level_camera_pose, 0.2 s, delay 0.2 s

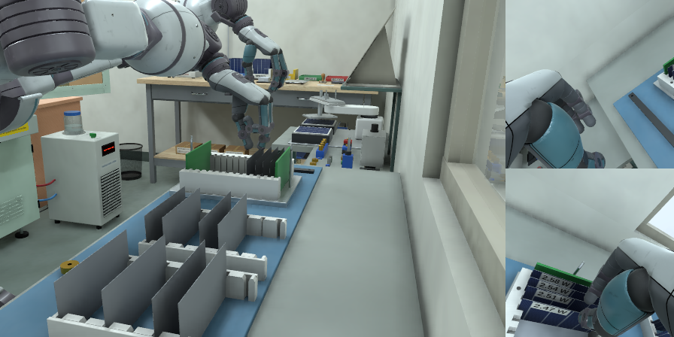R 6 224 1019, 8 100 -3, 86 -9 -50, 0, tips 22 44 153, 24 75 155, 9 55 93. L 31 126 1342, -1 100 0, -94 -1 34, 41, tips 22 -27 153, 30 -89 155, 6 -88 155. Base. Camera 351, 0 27 96, 100 -2 0
R502556505508600497586491450000t500500500i500500500m500500500 L508532586499600500406499534041t500500500i500500500m500500500 B500500500

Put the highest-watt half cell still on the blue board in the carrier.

R491554484509600497587491451000t499500500i500499500m500499500 L508531585499600500406499534041t500501500m500499500
